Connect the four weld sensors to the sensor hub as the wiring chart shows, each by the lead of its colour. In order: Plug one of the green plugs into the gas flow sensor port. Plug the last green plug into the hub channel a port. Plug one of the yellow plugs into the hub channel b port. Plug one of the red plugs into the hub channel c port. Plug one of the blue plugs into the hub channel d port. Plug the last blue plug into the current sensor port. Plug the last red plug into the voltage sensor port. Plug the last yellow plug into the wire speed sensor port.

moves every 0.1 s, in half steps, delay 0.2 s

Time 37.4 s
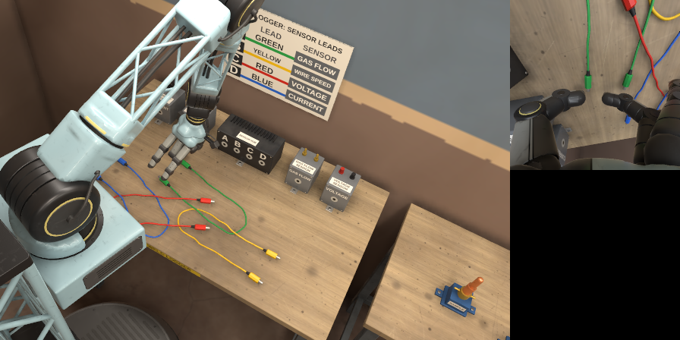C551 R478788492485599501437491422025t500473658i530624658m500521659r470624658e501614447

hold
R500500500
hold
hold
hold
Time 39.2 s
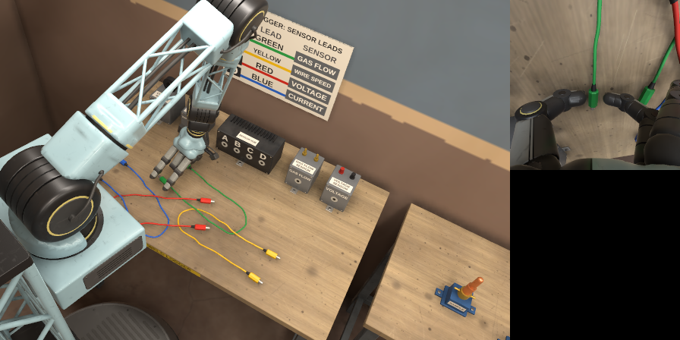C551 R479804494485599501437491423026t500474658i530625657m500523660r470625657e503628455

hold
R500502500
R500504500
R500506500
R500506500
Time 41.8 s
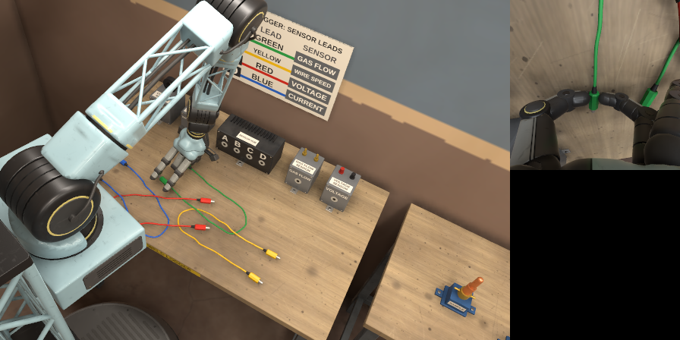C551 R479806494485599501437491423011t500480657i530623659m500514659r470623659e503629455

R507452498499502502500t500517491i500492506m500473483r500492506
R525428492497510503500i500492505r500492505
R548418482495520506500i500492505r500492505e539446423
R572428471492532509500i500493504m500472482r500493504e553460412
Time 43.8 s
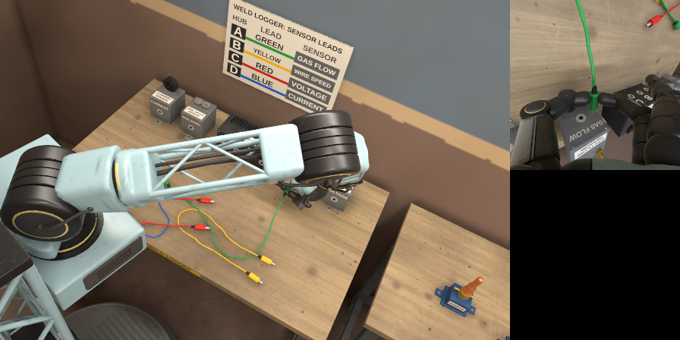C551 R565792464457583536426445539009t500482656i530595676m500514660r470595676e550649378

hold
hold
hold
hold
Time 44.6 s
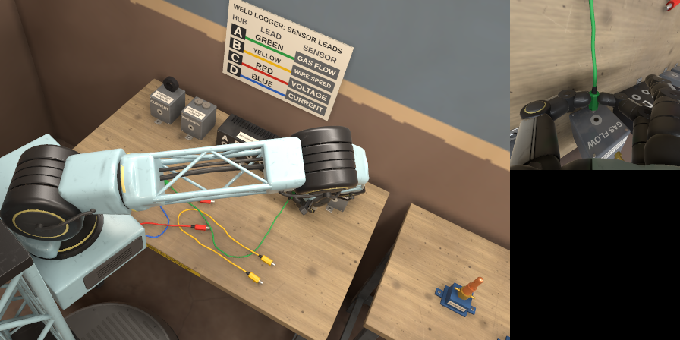C551 R567797466458583536427445540009t500482656i530597675m500514660r470597675e550653380

Ri500516488r500516488
Ri500513490r500513490
hold
Ri500505496r500505496
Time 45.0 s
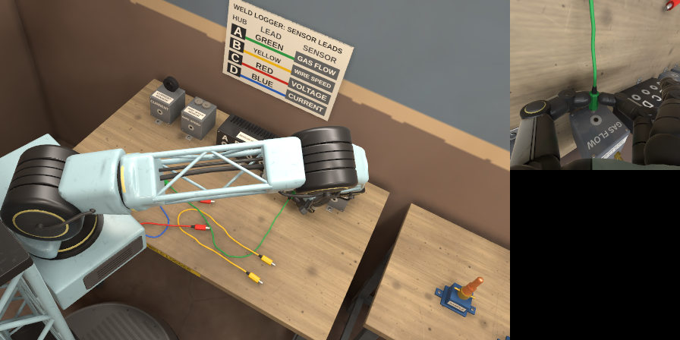C551 R567797466458583536427445540009t500482656i530619661m500514660r470619661e550653380

hold
hold
R499500502
R499498507
R500496510501500498500
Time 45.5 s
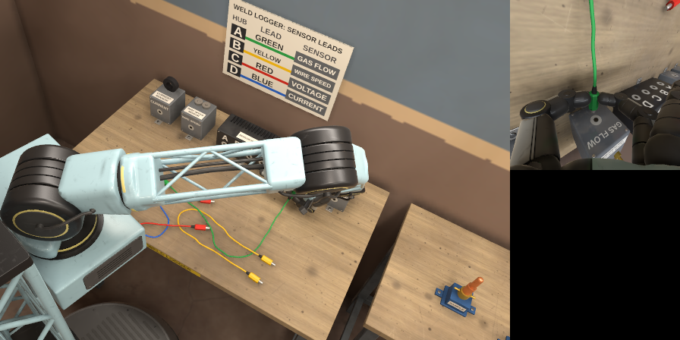C551 R567797466458583536427445540009t500482656i530626655m500514660r470626655e550653380

R500496510
R498498509
R500498510
R501498511
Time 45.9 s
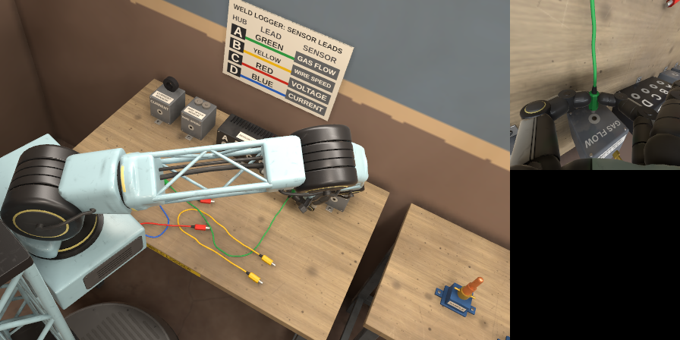C551 R567796468458583537426445540009t500482656i530626655m500514660r470626655e550653381

R504498511
R505500509
R505500509
R504500511
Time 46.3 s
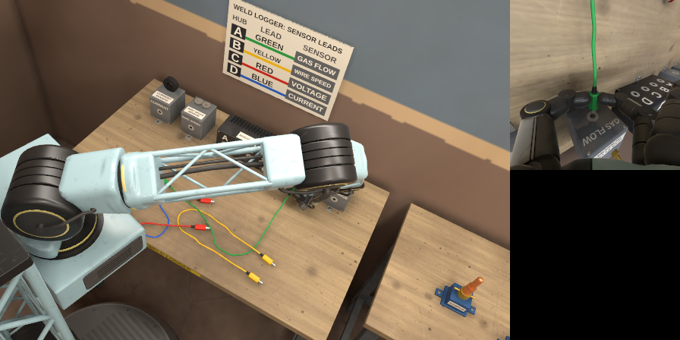C551 R568796471458583537426445540009t500482656i530626655m500514660r470626655e550653383

R504500511
R505500509
R504500508
R504500508
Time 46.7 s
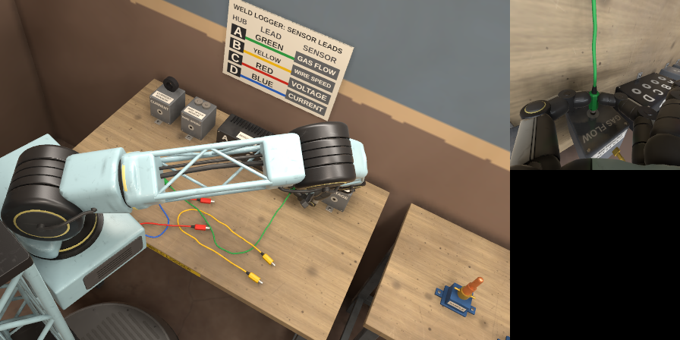C551 R569796473458583537426445540009t500482656i530626655m500514660r470626655e550654384

R505500509501500498500
R507498511
R508498512
R507500513
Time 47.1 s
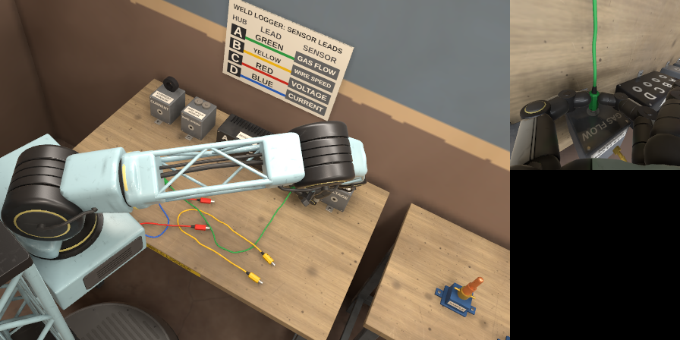C551 R569796474458583537426445539009t500482656i530626655m500514660r470626655e550655385

R507500513
R509498515
R510498519
R510500519500500500500
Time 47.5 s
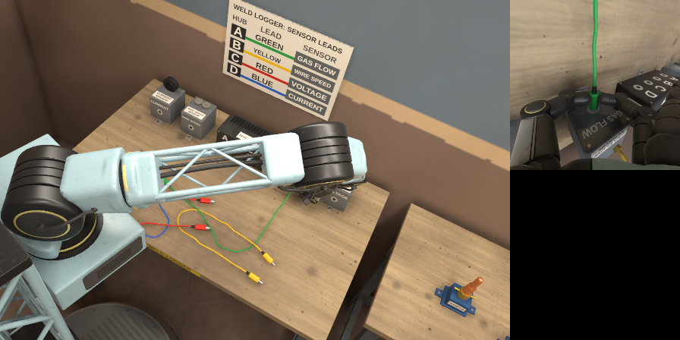C551 R570796475458583537426445539009t500482656i530626655m500514660r470626655e550656386

hold
R500500500
hold
hold
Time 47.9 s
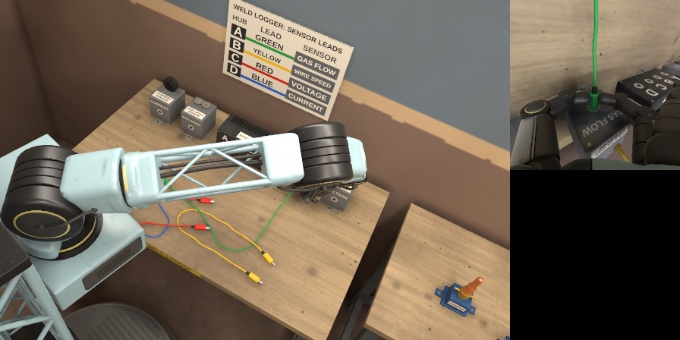C551 R570796476458583537426445539009t500482656i530626655m500514659r470626655e550656386

hold
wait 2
R500498503
R500498500
R498498499
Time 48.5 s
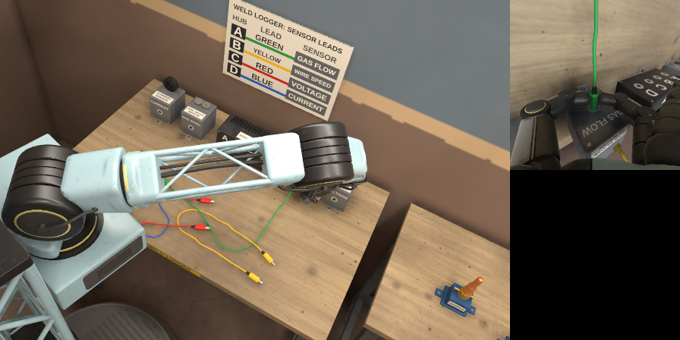C551 R570796476459583537426445539009t500482656i530626655m500514660r470626655e550656386

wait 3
Rt500509496m500484491
R500498497t500500501m500499500
R500496497t500499500m500499500
R500496497m500500499
R505488491t500499499m500500499
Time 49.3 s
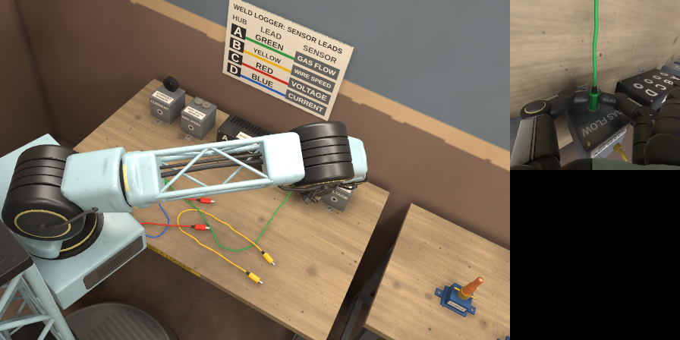C551 R570796476458583537426445539012t500480658i530626655m500515661r470626655e550656386

R507474482m500501499
R501456464496500492500t500495499m500505499
R486446450491496485500t500493500i500499501m500509500r500499501
R453452459491486482500t500495501
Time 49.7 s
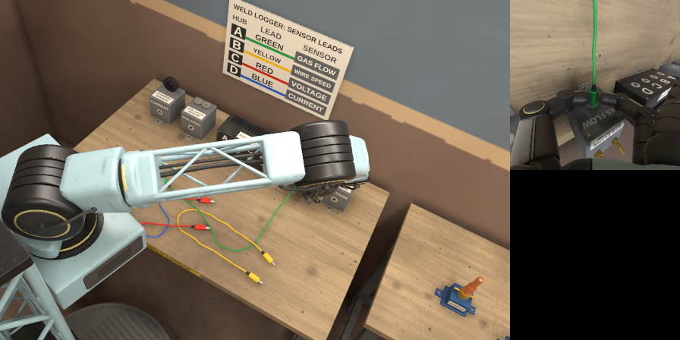C551 R571791472460584536425447540014t500479657i530626655m500516660r470626656e549649383

R422468478493476484500
R406484496493468487500i500499501r500499501
R401492505493466489500
R397498509495464491500
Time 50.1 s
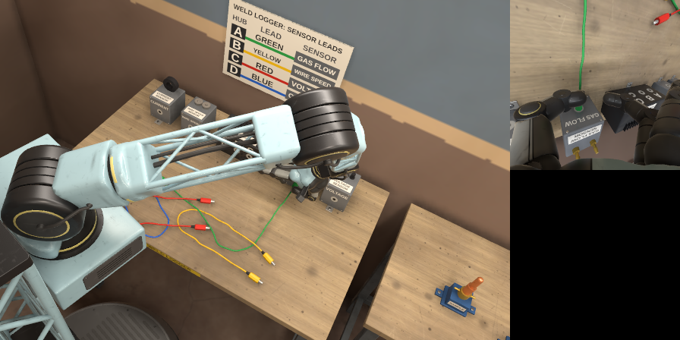C551 R557783466466590527414459530027t500474657i530625656m500524660r470625656e543631385

R399498510496464492500
R400498509498464490500
R400498509499464492500
R400500509499464492500e462466562
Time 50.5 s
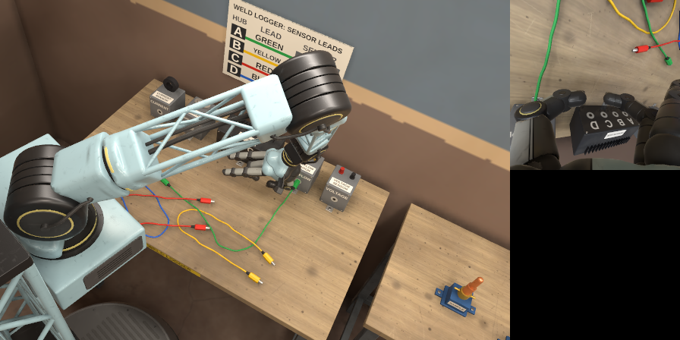C551 R536783468468593516406467507027t500474658i530625657m500524660r470625657e537623395

R400500509499466492500
R400498509500466490500
R398498508500464490500
R401498507500464490500
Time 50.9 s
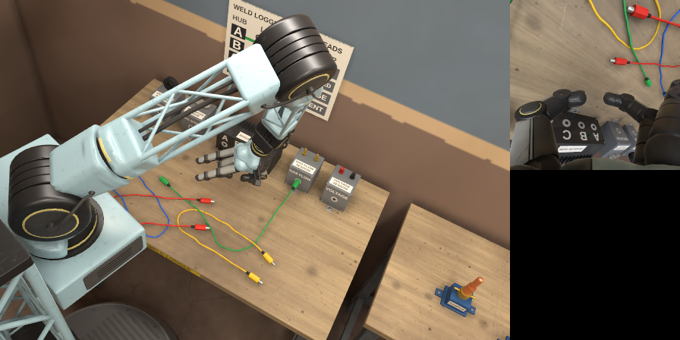C551 R515783469472595508405473482027t500474658i530625657m500524660r470625657e529616408

R400500509502466491500
R400500509503466493500
R401502507505464491500
R403508509505466491500
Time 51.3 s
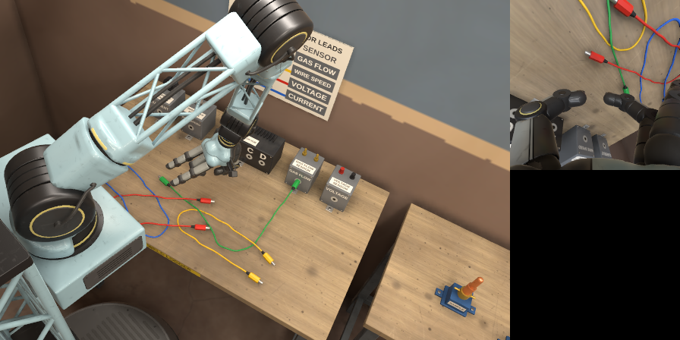C551 R494783471477597503411480458027t500474658i530625657m500524660r470625657e517610424

R406514508503468493500
R414522508503470493500e429502581
R422528507503472493500e431510578
R435528504504478495500
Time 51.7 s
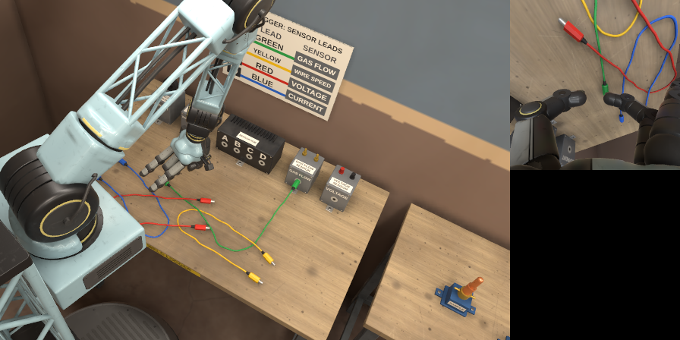C551 R474787473482598502423487437027t500474658i530625657m500524660r470625657e502608441

R449524502503482497500
R470514502503490497500
R489506501501496498500
hold
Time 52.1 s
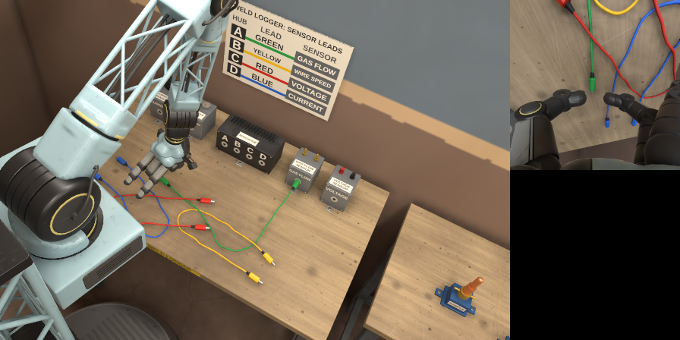C551 R463792474485599502432491427027t500474658i530625657m500524660r470625657e489611454

hold
hold
hold
hold
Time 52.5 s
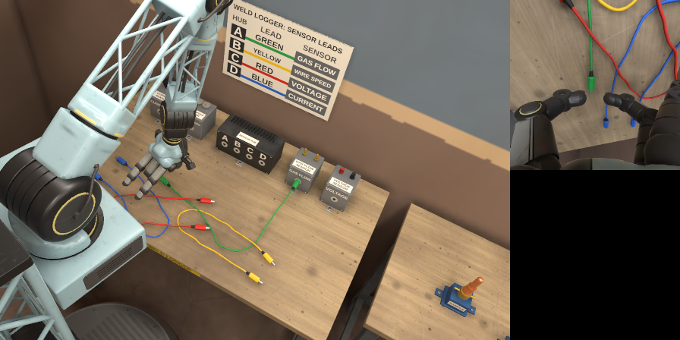C551 R463792474485599502432491427027t500474658i530625657m500524660r470625657e488611454

R501504498
R501518498
R500534500500498500500
R502546501
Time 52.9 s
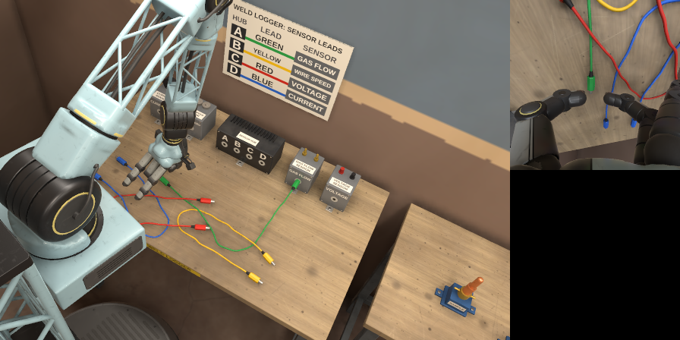C551 R463793474485599502432491427027t500474658i530625657m500524660r470625657e488612455

R502550501
R500544500500498500500
R502534501
R501520498
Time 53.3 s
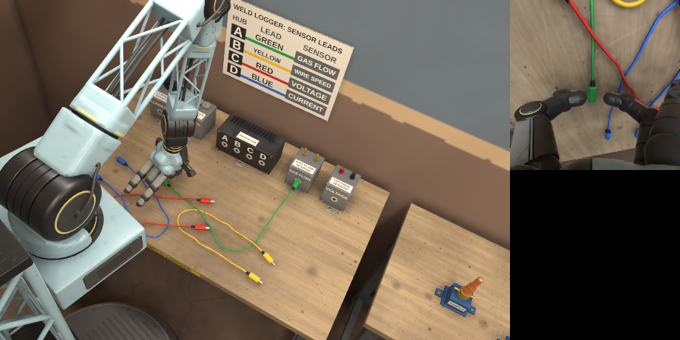C551 R463803474485599501433491426027t500474658i530625657m500524660r470625657e487621462

hold
hold
R500500500
hold
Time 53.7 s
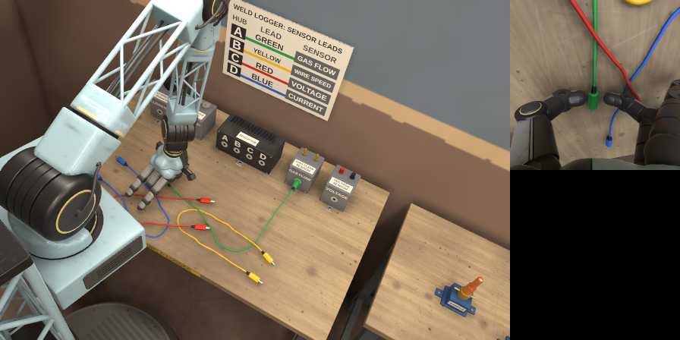C551 R463806474485599502434491426027t500474657i530625657m500524660r470625657e486623464

hold
Rt500504501m500497500
Rt500505500m500495500
hold
Rt500504500m500495500
Rm500495500
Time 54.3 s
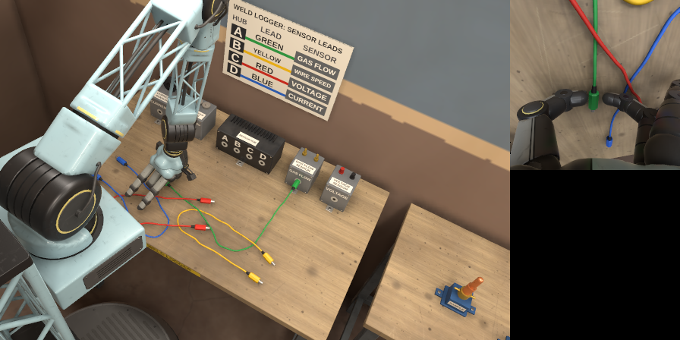C551 R463806474485599502434491426018t500478658i530625657m500520660r470625657e486623464

Rt500503500m500495500
Rt500503500m500495500
Rt500502498m500495497
Rt500509494i500496503m500484490r500496503
Rt500515490i500493506m500475482r500493506
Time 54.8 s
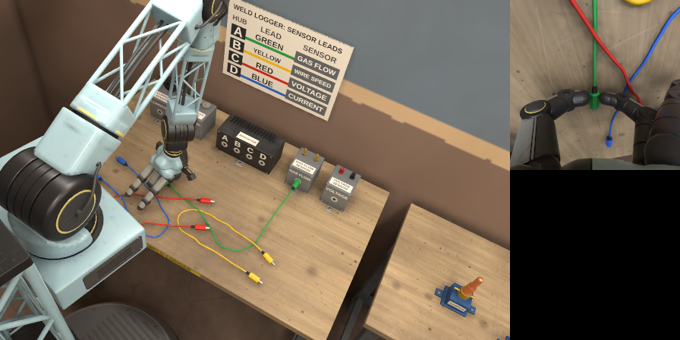C551 R463806474485599502434491426013t500480658i530625657m500516661r470625657e486623464

R500492500t500516490i500492507m500473482r500492507
R500474500t500517490i500492506m500473482r500492506
R505454504500506500500t500517491i500492506r500492506
R514440509496514502500i500492506r500492506e544454440
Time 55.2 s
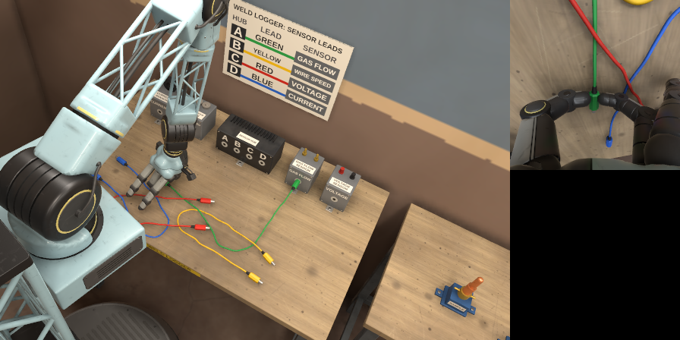C551 R463804474485599502434491426009t500482656i530618663m500514659r470618663e487621463

R521434512493520505500i500492505m500474483r500492505e561456425
R533442519492530509500i500492505r500492505e571470421
R538454526491540514500i500496503r500496503e575486427
R543464530492546516500i500495503r500495503e578502429
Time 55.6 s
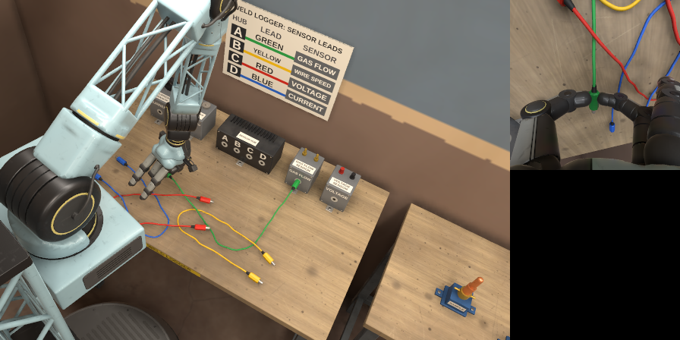C551 R468791477483598501423487437008t500482657i530607671m500514659r470607671e496612449

R550470533490552518500
R556478535491558521500i500501499r500501499
R559490535494560523500
R561498536497560523500
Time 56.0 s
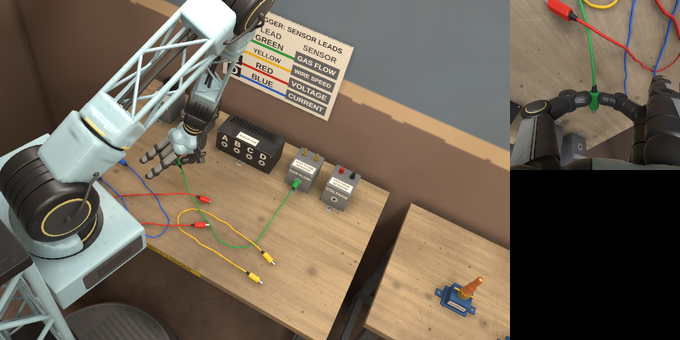C551 R476784483473596502410475465008t500482657i530599676m500514659r470599676e511613435

R559504535500560523500
R558508537502560523500
R559516535505560522500
R558526537508556519500
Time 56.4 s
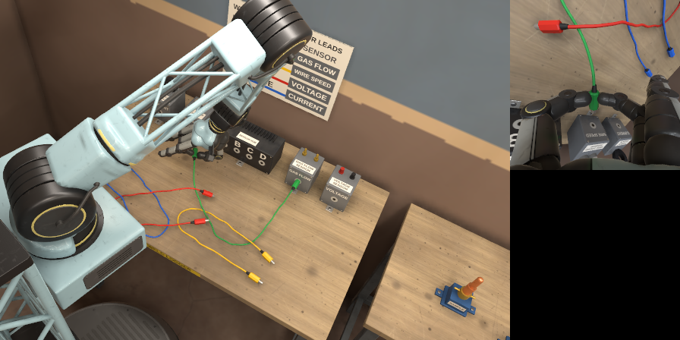C551 R488784491461591515409460508008t500482657i530603674m500514659r470603674e527623421

R554544541507546516500
R542554540507534511500
R527550530
R512534520
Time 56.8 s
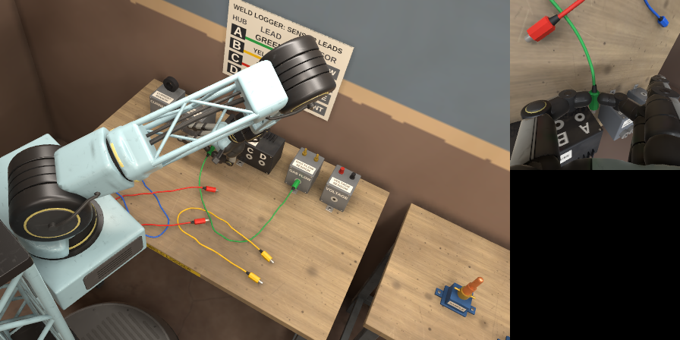C551 R501792500458584534425447539008t500482657i530603674m500514659r470603674e539639411

R502516510
R499506502
hold
R500500500500502500500
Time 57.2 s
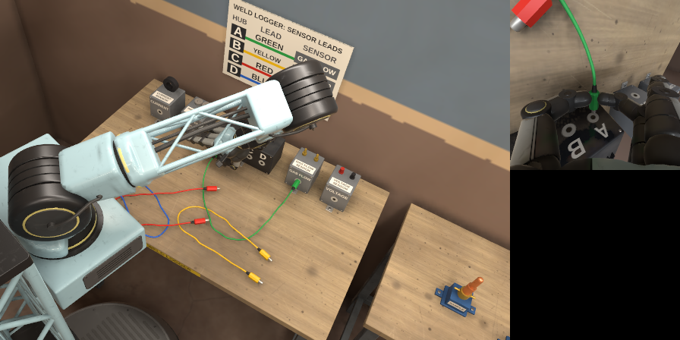C551 R503796503458584536426446540008t500482657i530603674m500514659r470603674e540644412

hold
R500500500
Ri500507495m500473481r500507495
hold
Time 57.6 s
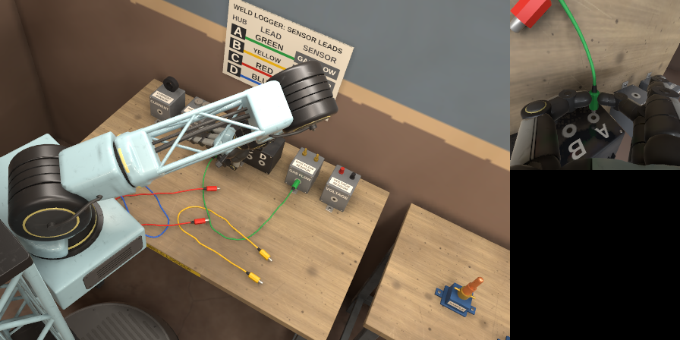C551 R503796503459584536426446541008t500482657i530603674m500514659r470603674e540644412

hold
hold
Ri500507495r500507495
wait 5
R500498500499498502500e494496511
R502498504495496503500e489492520
R502496507492496504500
R504498508492498504500
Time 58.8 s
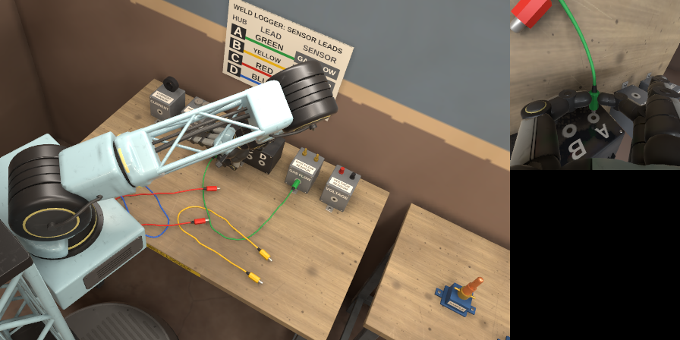C551 R503796503458584535426446540008t500482657i530604673m500514659r470604673e539643414

R505498509
R505500509
R505500509
R505500509
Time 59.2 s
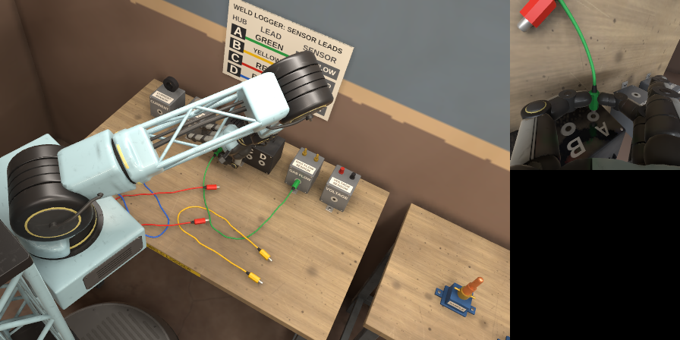C551 R504796505456584531427446541008t500482657i530604673m500514659r470604673e538643417

R505500509
R505500509i500507495r500507495
R506498512
R507498516
